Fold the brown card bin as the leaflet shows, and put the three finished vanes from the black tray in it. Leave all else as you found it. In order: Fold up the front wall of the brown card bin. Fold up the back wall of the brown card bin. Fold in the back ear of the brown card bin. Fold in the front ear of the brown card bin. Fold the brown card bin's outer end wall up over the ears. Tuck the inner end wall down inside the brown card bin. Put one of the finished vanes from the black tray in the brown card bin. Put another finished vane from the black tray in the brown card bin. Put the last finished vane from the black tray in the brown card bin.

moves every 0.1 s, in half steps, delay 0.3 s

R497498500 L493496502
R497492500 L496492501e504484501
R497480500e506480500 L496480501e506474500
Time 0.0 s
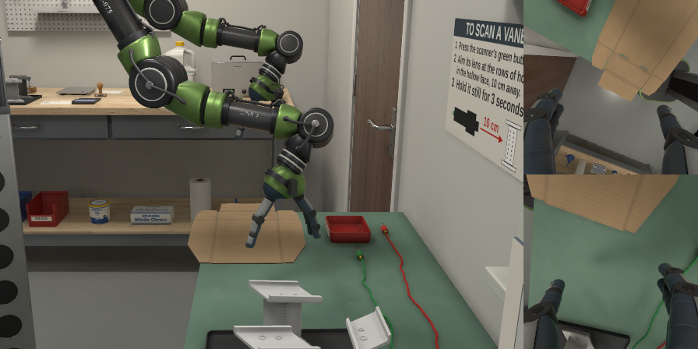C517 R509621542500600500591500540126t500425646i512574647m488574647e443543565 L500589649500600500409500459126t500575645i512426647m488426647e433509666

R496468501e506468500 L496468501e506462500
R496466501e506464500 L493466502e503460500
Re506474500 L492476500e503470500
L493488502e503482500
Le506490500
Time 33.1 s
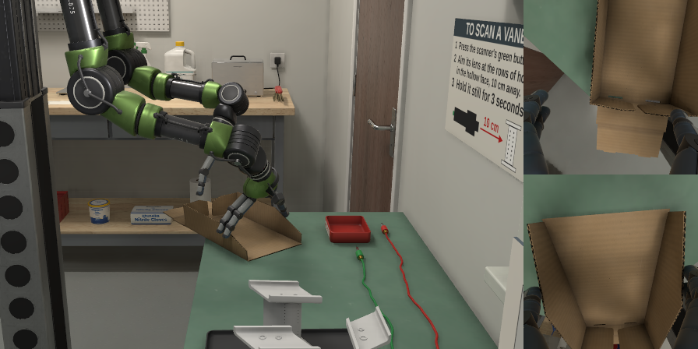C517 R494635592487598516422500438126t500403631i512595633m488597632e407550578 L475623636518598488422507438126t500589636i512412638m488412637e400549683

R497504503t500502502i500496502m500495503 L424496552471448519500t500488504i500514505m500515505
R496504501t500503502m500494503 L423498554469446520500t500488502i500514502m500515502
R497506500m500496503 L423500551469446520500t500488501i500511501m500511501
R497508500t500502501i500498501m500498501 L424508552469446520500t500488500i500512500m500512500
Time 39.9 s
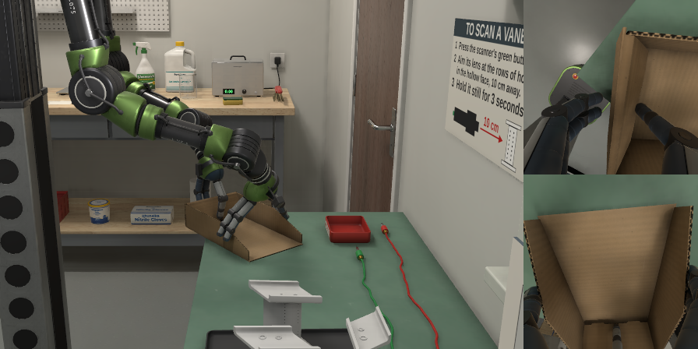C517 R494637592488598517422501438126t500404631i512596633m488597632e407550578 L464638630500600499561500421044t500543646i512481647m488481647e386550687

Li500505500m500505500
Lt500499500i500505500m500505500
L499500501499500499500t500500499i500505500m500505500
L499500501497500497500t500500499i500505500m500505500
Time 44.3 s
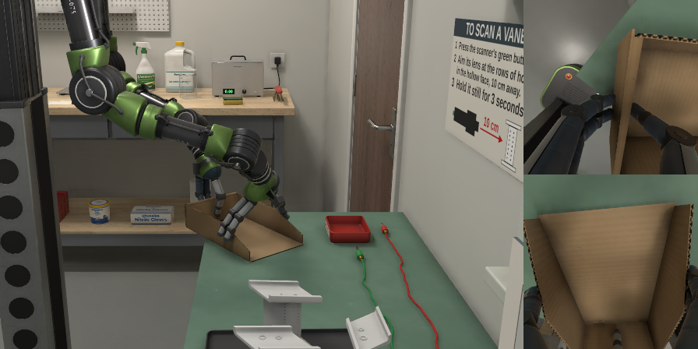C517 R495637592488598517422501438126t500404631i512596633m488597632e408549578 L464638630505600493561492421015t500533644i512500646m488500646e382550689

hold
hold
hold
hold
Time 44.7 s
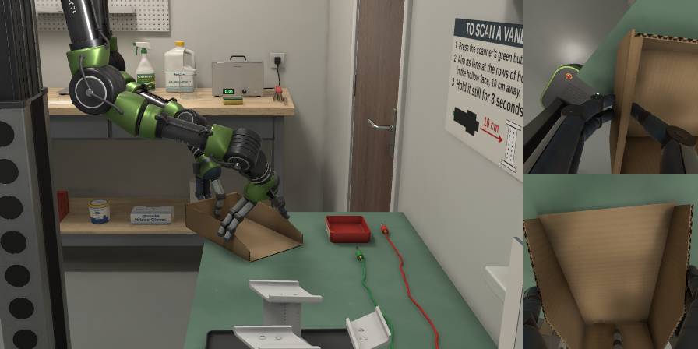C517 R495637592488598517422501438126t500404631i512596633m488597632e408549578 L464638630505600493561492421015t500532644i512500646m488500646e382550689

hold
hold
hold
hold
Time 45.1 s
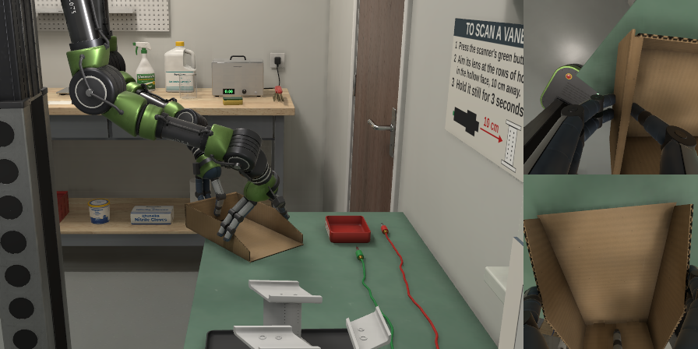C517 R495637592488598517422501438126t500404631i512596633m488597632e408549578 L464638631504600493561492421015t500532644i512500646m488500646e382550689

hold
hold
hold
hold
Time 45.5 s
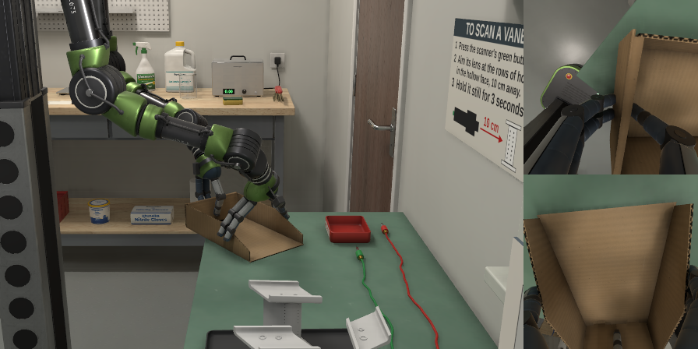C517 R495637592488598517422501438126t500404631i512596633m488597632e408549578 L464638631504600493561492421013t500531644i512500646m488501645e382550689

hold
Lt500482495i500519489m500520488
hold
hold
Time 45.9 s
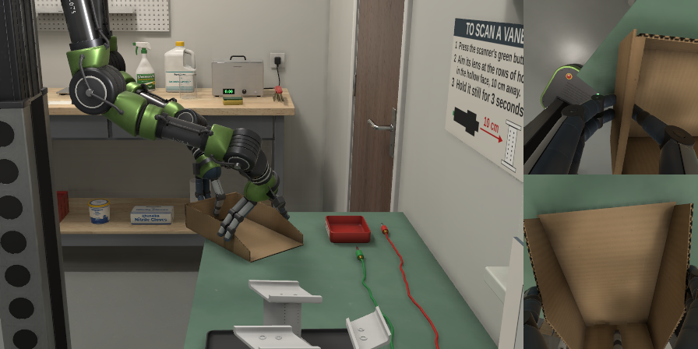C517 R495637592488598517422501438126t500404631i512596633m488597632e408549578 L464638631504600493561492421011t500529643i512501645m488501645e382550689

hold
hold
hold
hold
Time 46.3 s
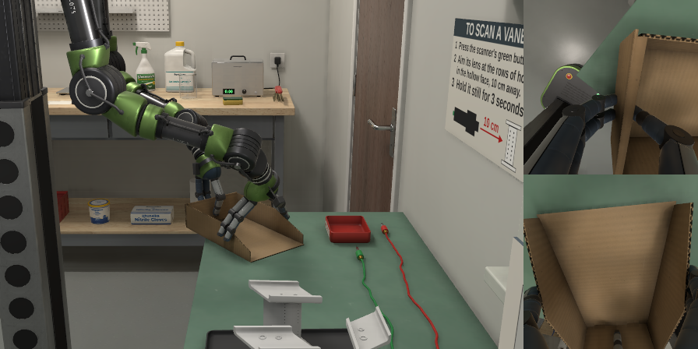C517 R495637592488598517422501438126t500404631i512596633m488597632e408549578 L464638631504600493561492421009t500528643i512502645m488502645e382550689

hold
hold
hold
hold
hold
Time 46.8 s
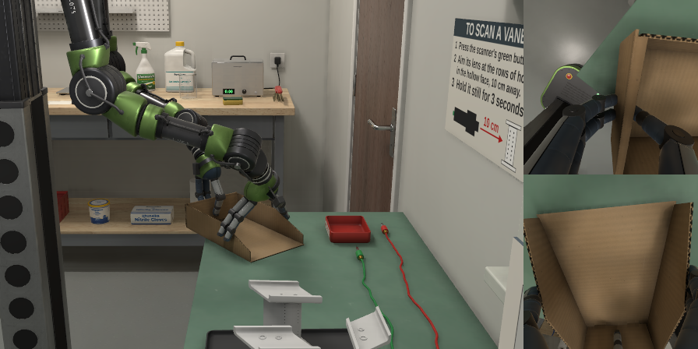C517 R495637592488598517422501438126t500404631i512596633m488597632e408549578 L464638631504600493561492421009t500528643i512502645m488502645e382550689

hold
hold
hold
hold
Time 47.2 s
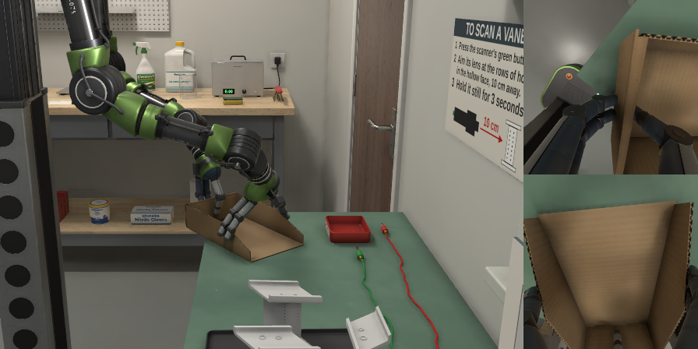C517 R495637592488598517422501438126t500404631i512596633m488597632e408549578 L464638631504600493561492421008t500528643i512502645m488503645e382550689

hold
hold
R493500502 L501496499
R493498502
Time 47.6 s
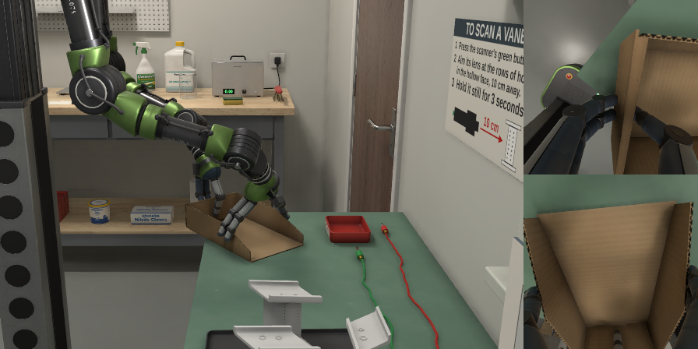C517 R495637592488598517422501438126t500404631i512596633m488597632e408549578 L464638631504600493561492421008t500528643i512502645m488503645e382550689

R493494502 L500496500
R494494503
Li500516491m500517489
R496498501
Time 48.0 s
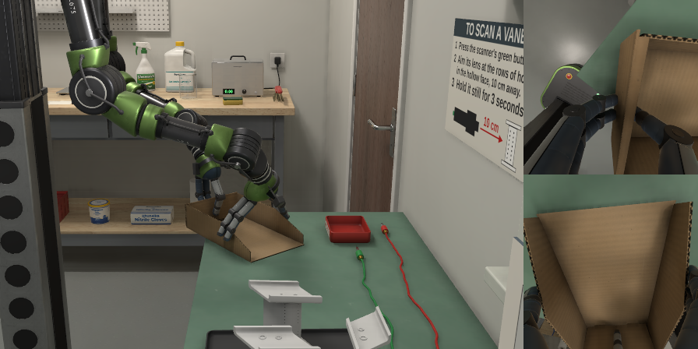C517 R495637592488598517422501438126t500404631i512595633m488597632e408550578 L464638631504600493561492421008t500528643i512503645m488503645e382550689

hold
hold
hold
R497498500 L499498501497500497500
R497496500 L497498503496500496500
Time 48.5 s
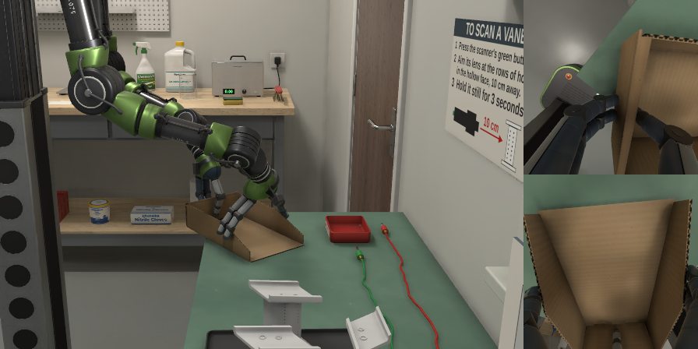C517 R494636592487598517422500438126t500404632i512595633m488597632e407550578 L464638631505600493561492421007t500528643i512503645m488504644e382550689

R499494501 L497498503493500493500t500480493i500516490m500518489
R499494501
L497500503496500496500
L499498501
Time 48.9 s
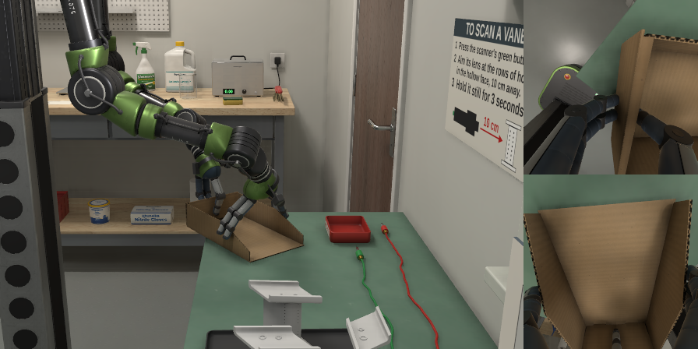C517 R494636592487598517422500438126t500404632i512595633m488597632e407550578 L464638631506599492560490421006t500528643i512504644m488504644e381550690

hold
hold
hold
L497502500503500503500
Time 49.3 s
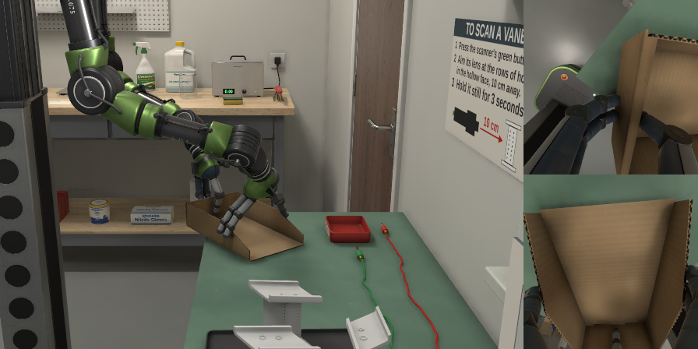C517 R494635592487598516422500438126t500404632i512595633m488597632e407550578 L464638631508599489560487421004t500526643i512505644m488506643e380550691

L499506499507500507500t500481494i500514492m500515491
L499508499511500508500
Rm500499500 L500508497513500510500
Rt500499499i500501499 L499510499514500511500
L499512499514500511500
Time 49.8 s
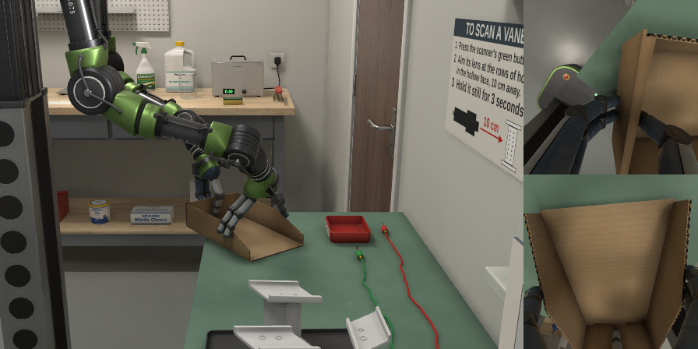C517 R494635592487598516422500438126t500404632i512595633m488596633e407550578 L464639631506599492560490421004t500526643i512505644m488506644e381550690

Rt500501500i500499500m500499500
hold
L496512501503500503500
Rm500501500 Lt500481494i500514491m500514492
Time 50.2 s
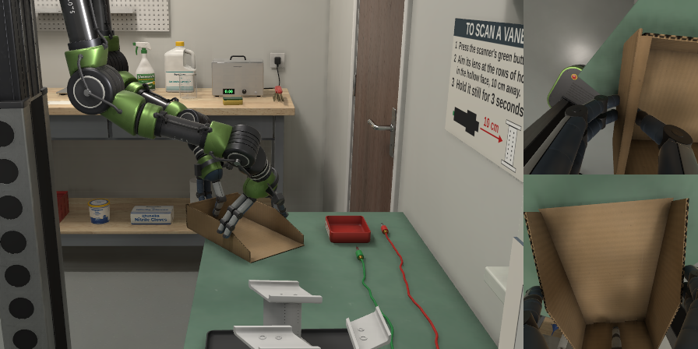C517 R494635592487598516422500438126t500405632i512595633m488595633e407550578 L464639631501600499561499420003t500526643i512505644m488505644e385550688

hold
Lt500485496i500511494m500511494
R497500500t500499500m500499501 L499512499500500500500t500495499i500504498m500504498
Rt500499499m500499500 L501512496497500497500t500501500i500499500m500499500
Rt500498499i500503499m500501499 L503512494496500496500i500501500
Rt500497498i500505498m500504498 L506508491493498496500i500501499m500501499
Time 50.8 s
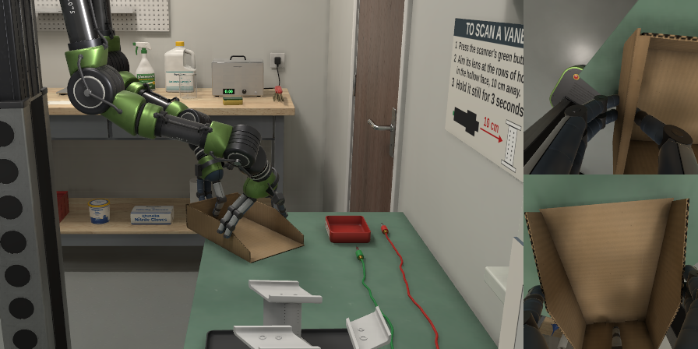C517 R494635592487598516422500438126t500406633i512593634m488595633e407550578 L464639631500600500561500420003t500525643i512505644m488505644e386550687

Rt500495497i500506497m500506497 L507502490491498494500i500502499
Rt500493495i500505497m500506496 L504500490491500494500
Rt500495497m500503498 Lt500498500i500502499m500503499
Rt500498499i500501499 L500500497497500497500i500503499
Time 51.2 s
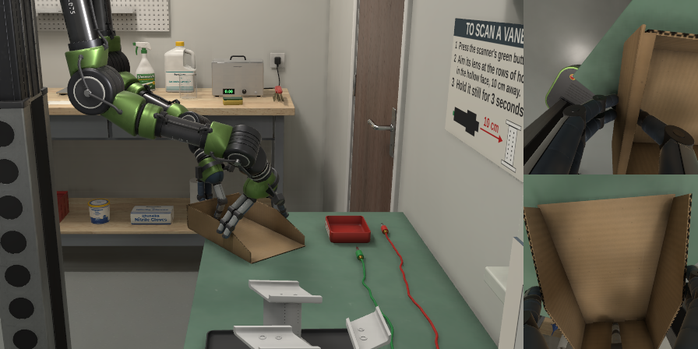C517 R494635592487598516422500438126t500403631i512597632m488598632e407550578 L465640629502600497561497421007t500527643i512503645m488503645e386550687

Rm500499500 Lm500503499
Rm500498501 Lt500497500m500503499
Rt500501500 Li500503499
Rt500501501i500499501 Lt500496499
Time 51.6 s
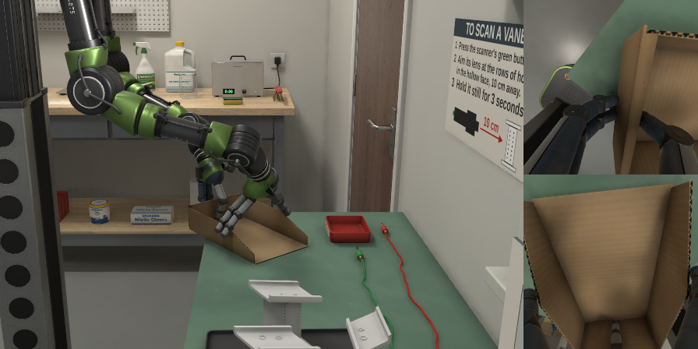C517 R494635592487598516422500438126t500398628i512601630m488602629e407550578 L465640628504600494561493421007t500528643i512503645m488504644e386550687

Rt500503503i500497503m500498502 Li500504498m500503498
Ri500497502
Lt500496499m500503498
hold
hold
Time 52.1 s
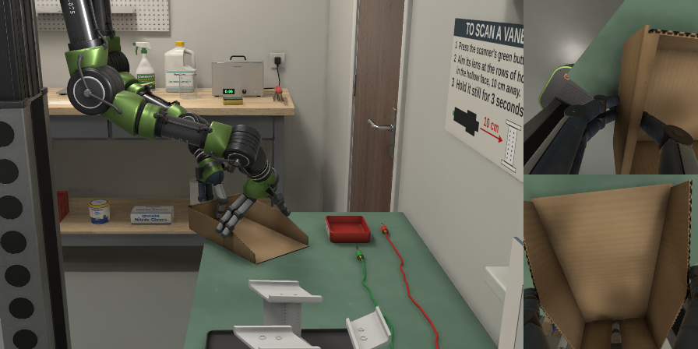C517 R494635592487598516422500438126t500399629i512600631m488600630e407550578 L465640628504600494561493421006t500527643i512504645m488504644e386550687

R500500503 Lt500495498m500503498
R503498506 Li500504498
Rt500502501 L497498500
Lm500504499
Lt500495499
Lt500494499
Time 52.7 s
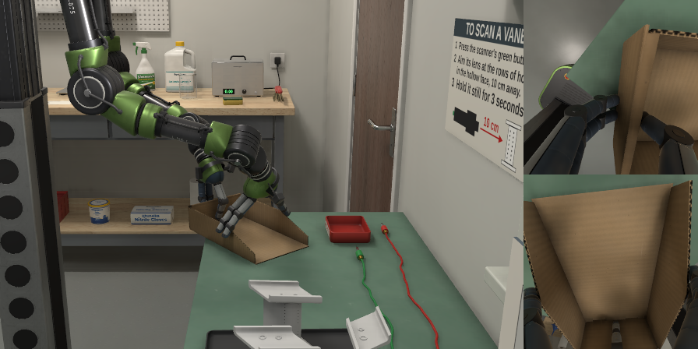C517 R494635592487598517422500438126t500399629i512598631m488600630e407550578 L465640628504600494561493421006t500527643i512504645m488504644e386550687

Rt500499499 Lm500504498
hold
Rm500499500 Li500505497
Ri500501500 Lt500496500i500500501m500499501
Lt500492500i500504498m500503498
Lt500484496i500511494m500510494
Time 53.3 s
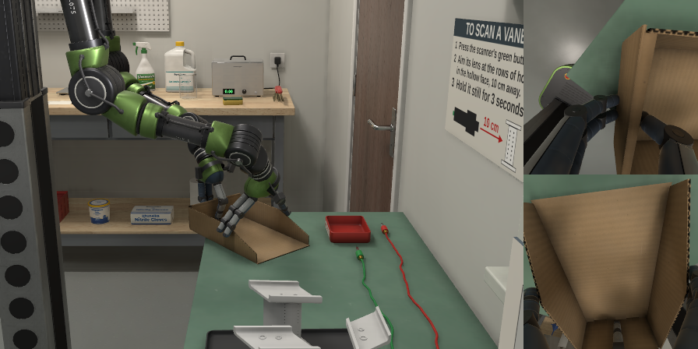C517 R495635593487598516422500437126t500400629i512598631m488600631e407550578 L465640628504600494561493421005t500527643i512504645m488505644e386550687

Lt500477492i500517489m500516490
hold
Lt500478492
hold
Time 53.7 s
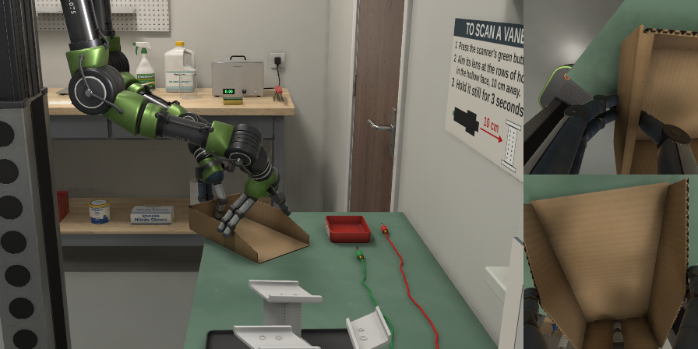C517 R495635593487598516422500438126t500399629i512599631m488598631e407550578 L465640628504600494561493421005t500526644i512503645m488504645e386550687

Rm500501499
hold
L499500501501500501500
L500504500506500503500
L500506500509498506500
L499510499510498507500
L499512499510498507500
L497514500511498508500
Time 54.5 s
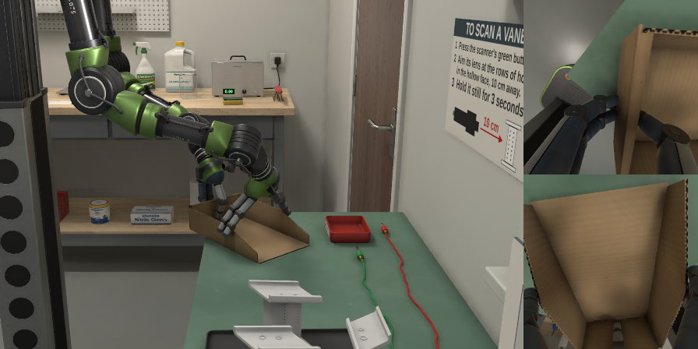C517 R495635593487598516422500438126t500399629i512599631m488598631e407550578 L466640628503600496561494421003t500525644i512504645m488505644e386550687

L497516500
R500500500 L499516501506500506500
hold
hold
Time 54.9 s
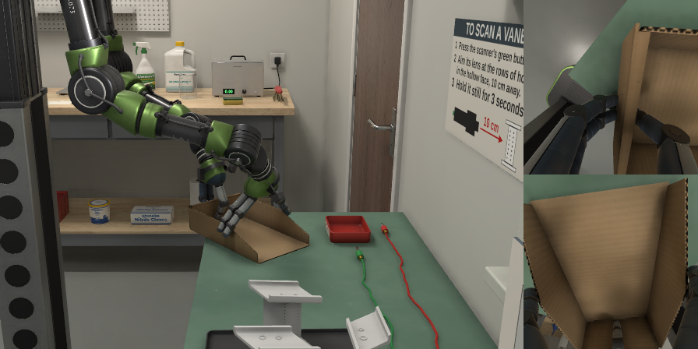C517 R495635593487598516422500438126t500399629i512599631m488598631e407549578 L466640628500600501562501422003t500524643i512503645m488504644e389550685

hold
L500500500500500500500
hold
hold
hold
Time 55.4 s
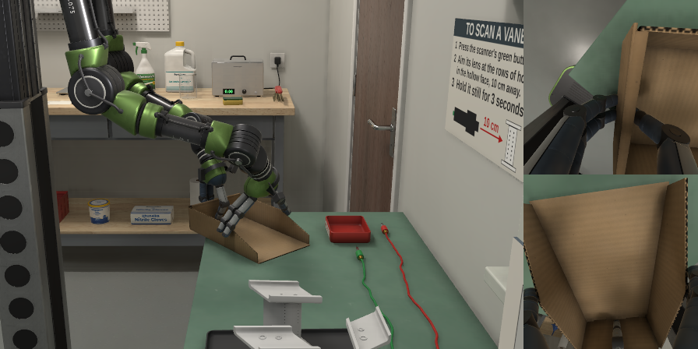C517 R495635593487598516422500438126t500399629i512599631m488598631e408549578 L466640628499600502562502422003t500524643i512503645m488504644e390550684

hold
hold
L497498500
hold
hold
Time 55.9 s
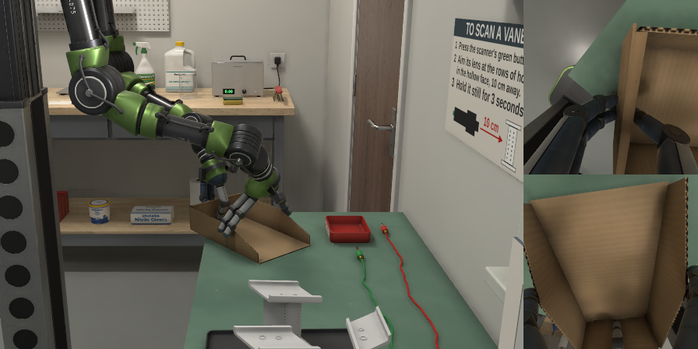C517 R495635592487598516422500438126t500399628i512599631m488598631e407550578 L466640628499600502562502422003t500524643i512503645m488504644e389550685

hold
Lt500483495i500513493m500513493
Lt500493498i500505497m500505497
L499500501t500501500i500499500m500499500
Lt500502500i500498500m500498500
Lt500503500i500497500m500497500
Lt500504500i500496500m500496500
Lt500513501i500481501m500481501
